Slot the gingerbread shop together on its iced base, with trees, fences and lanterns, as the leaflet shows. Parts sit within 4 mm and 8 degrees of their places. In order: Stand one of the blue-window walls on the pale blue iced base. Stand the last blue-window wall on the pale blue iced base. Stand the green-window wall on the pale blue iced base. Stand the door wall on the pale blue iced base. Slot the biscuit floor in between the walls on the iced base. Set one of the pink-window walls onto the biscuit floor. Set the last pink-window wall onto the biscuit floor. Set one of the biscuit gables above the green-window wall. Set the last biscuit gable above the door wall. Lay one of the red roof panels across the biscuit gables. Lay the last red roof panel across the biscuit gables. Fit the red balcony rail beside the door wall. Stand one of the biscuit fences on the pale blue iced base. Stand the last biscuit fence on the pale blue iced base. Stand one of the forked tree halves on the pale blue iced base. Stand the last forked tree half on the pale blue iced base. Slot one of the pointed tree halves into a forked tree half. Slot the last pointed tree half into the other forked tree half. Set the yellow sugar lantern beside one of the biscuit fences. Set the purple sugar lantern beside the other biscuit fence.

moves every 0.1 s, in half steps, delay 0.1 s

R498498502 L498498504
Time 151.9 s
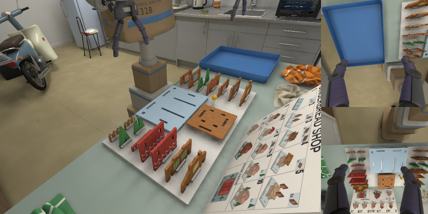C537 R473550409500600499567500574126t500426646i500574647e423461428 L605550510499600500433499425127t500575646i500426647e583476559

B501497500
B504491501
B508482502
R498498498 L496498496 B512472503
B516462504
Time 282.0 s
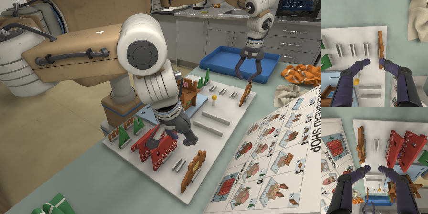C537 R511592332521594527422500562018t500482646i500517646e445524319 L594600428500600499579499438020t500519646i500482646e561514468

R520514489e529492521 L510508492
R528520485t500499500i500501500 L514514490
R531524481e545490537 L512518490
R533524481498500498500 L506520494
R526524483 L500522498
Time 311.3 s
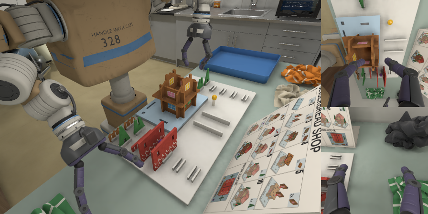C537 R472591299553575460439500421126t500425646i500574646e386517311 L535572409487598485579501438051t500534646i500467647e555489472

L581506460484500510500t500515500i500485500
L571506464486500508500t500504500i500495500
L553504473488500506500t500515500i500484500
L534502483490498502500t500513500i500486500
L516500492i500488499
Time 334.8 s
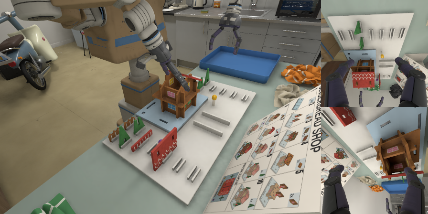C537 R511575383546589504470511595126t500419642i500581643e428505364 L571574451479594473579500439101t500559646i500442646e573496524

R476504439502534488500
R478508443502534488500
R481514449502532488500
R483522456500532488500
R485528460500532488500
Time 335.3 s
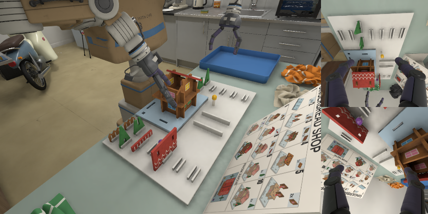C537 R506579368554583491500511599126t500419642i500581643e416512363 L571574451479594473579500439101t500559646i500442646e573496524

R487528462502534488500e478520499
R487528462502534488500
R487528464500532488500
R487528464500532486500
R487528462502532486500
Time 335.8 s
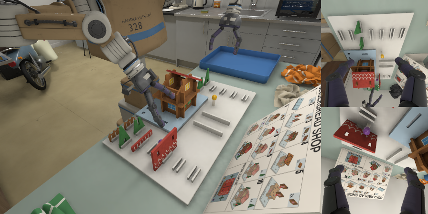C537 R502587357558578475529508595126t500419642i500581643e410518363 L571574451479594473579500439101t500559646i500442646e573496524

R487528462502534488500
R487528462500534488500
R489528466500532488500
R489530468500528488500
R491530474500522490500
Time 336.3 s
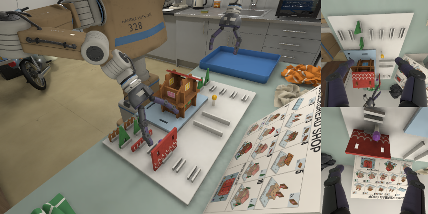C537 R500595347557572460556503583126t500419642i500581643e408524363 L571574451479594473579500439101t500559646i500442646e573496524

R492532484500516494500
R496532494500510496500
R498532500t500500501
R500532502
R498534504
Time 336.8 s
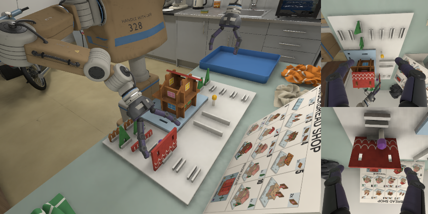C537 R499604344555570455562500578126t500418642i500581643e409528363 L571574451479594473579500439101t500559646i500442646e573496524

R498532504e514512498
R498532504
R500530504
R500528504t500501500i500499500
R500522502
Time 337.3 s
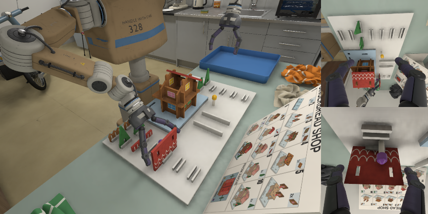C537 R499613344556570455562500578126t500419643i500581643e411532362 L571574451479594473579500439101t500559646i500442646e573496524

R500512502
R500504502
hold
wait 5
R502496504
hold
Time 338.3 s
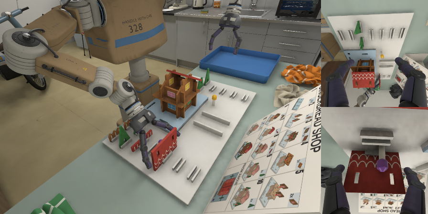C537 R499616344556570456562500578126t500420643i500580643e412533363 L571574451479594473579500439101t500559646i500442646e573496524

hold
hold
Rt500504502i500497502
hold
Ri500497502
Rt500504502i500493503
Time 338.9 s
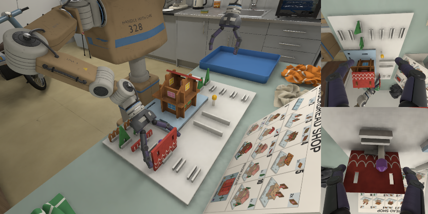C537 R499616344556570456562500578126t500423645i500577645e412533362 L571574451479594473579500439101t500559646i500442646e573496524

Rt500499499i500499500
Rt500505502i500491503
Rt500503501i500494501
Rt500507501i500493501
Rt500503501i500498501
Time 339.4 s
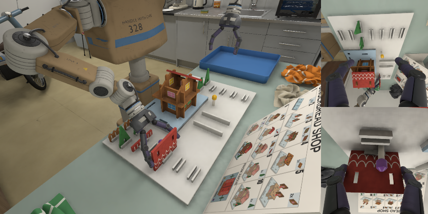C537 R499616344556570455562500578126t500428646i500570646e412533362 L571574451479594473579500439101t500559646i500442646e573496524

Rt500512504i500483505
Rt500521505i500466505
Rt500528505i500455503
Ri500457503
Rt500528504i500457502
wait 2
R498492502
R498488502
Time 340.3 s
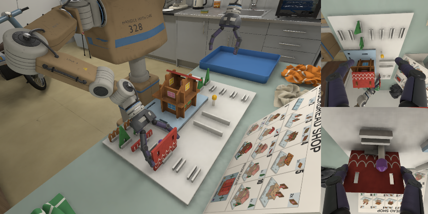C537 R499615344556570456562500578122t500430647i500569647e412533362 L571574451479594473579500439101t500559646i500442646e573496524

R500484502
R500480504
R500470504
R500462502
R500452502
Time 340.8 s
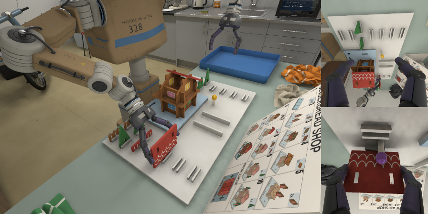C537 R499610344556570455562500578122t500430647i500569647e410531363 L571574451479594473579500439101t500559646i500442646e573496524

R500444502
R500440504500498502500
R500442506500496504500e502470500
R500450508498492506500
R502458512498486510500
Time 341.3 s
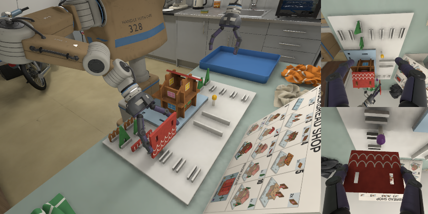C537 R499596345556571457560502580122t500430647i500569647e408524363 L571573451479594473579500439101t500559646i500442646e573496524

R500468516498482516500
R503470518499480518500
R501474518499478518500
R503476518497478518500
R503476518497478518500
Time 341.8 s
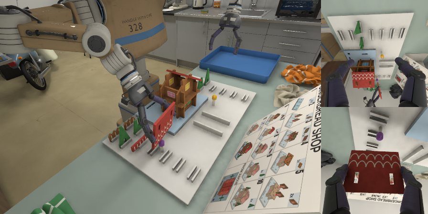C537 R499590348552578465543511589122t500430647i500569647e411519362 L571574451479594473579500439101t500559646i500442646e573496524

R503474518497476518500
R503474518499476518500
R503474518499478518500
R503474518499478518500
R503474520497478520500e534468503
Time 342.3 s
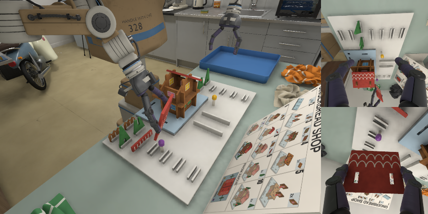C537 R500585352545585474522518596122t500430647i500569647e416514362 L571574451479594473579500439101t500559646i500442646e573496524

R503474520497478520500
R503474520497478518500
R503476520499476518500
R501478524499478518500
R505480530497478518500
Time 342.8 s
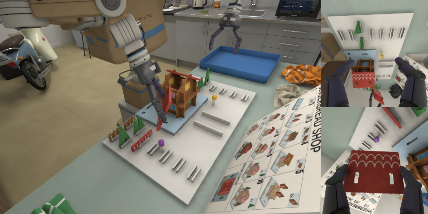C537 R500579357535591480499521598122t500430647i500569647e424507364 L571574451479594473579500439101t500559646i500442646e573496524

R505482536497478518500e546466513
R507484542499476518500e548458517
R507484544499478518500e549454521
R507486544499478518500e551458525
R505486544497478518500
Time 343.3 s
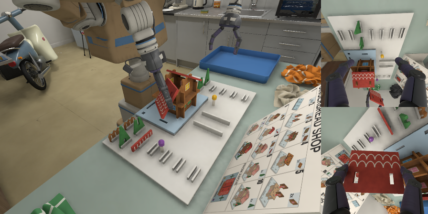C537 R502576367524596484476521595122t500430647i500569647e435496368 L571574451479594473579500439101t500559646i500442646e573496524

R505486544497476518500e549464529
R505486546499476518500e549462533
R505484546499476518500
R505486546499478518500
R507486546499478518500
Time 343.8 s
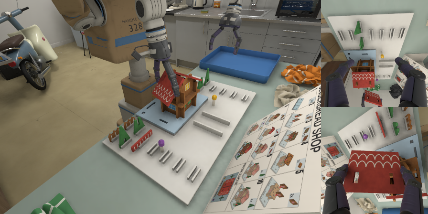C537 R503573378511598486454518587122t500430647i500569647e446488375 L571574451479594473579500439101t500559646i500442646e573496524

R507486544499478518500e549474543
R505486544497478518500e547468549
R505486544497478518500
R507490546499478518500
R511498548499478518500t500526504i500456503
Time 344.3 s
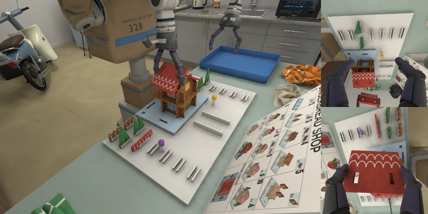C537 R505571389498599485435510576122t500430647i500569647e458482386 L571574451479594473579500439101t500559646i500442646e573496524

R513506550498478516500
R515514552498478516500
R513518544498482514500
R511520534498486510500
R505520522500492506500
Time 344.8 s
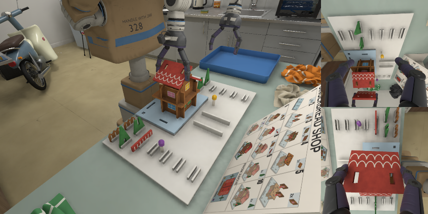C537 R509575400487598482422502563122t500430646i500568647e471484397 L571574452479594473579500439101t500559646i500442646e573496524

R500518510500496502500
R498514502
R496508500
hold
hold
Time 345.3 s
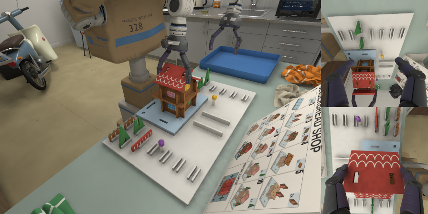C537 R509578401487597482421501562122t500430646i500568647e473486397 L571574451479594473579500439101t500559646i500442646e573496524

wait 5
R496500498
R494500498
hold
hold
hold
R498498502
R498502502e502500504
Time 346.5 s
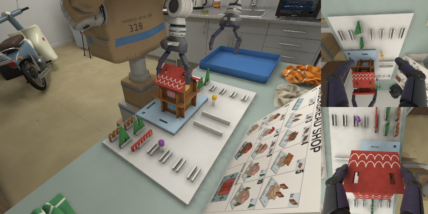C537 R509579401487597482421501562122t500430646i500568647e473487397 L571574451479594473579500439101t500559646i500442646e573496524

R496504500
R494504500502500500500
R496504500
R496504500
R496502500500500498500
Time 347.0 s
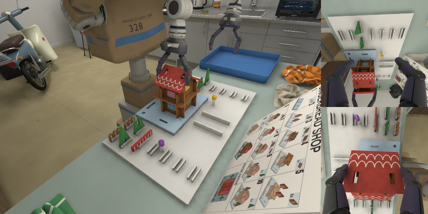C537 R509580401487598483421500562122t500430646i500568647e473487397 L571574451479594473579500439101t500559646i500442646e573496524

hold
hold
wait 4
R498498502
hold
R496500502
